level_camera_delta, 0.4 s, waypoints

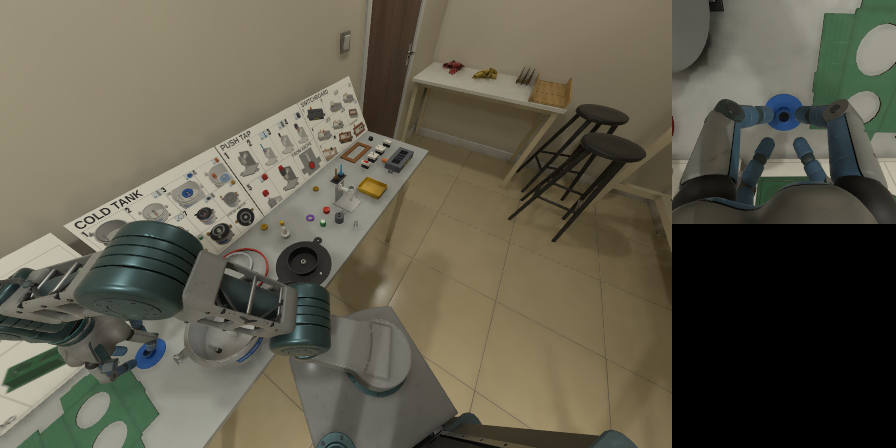R -493 617 118, 0 100 0, -99 0 -17, 45, tips 0 -32 157, 32 0 157, 0 32 157, -32 0 157. Base. Camera 679, 0 77 64, 100 0 0

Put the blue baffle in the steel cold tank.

R500540499500500500499t500500500i500500500m500500500r500500500 B500500500
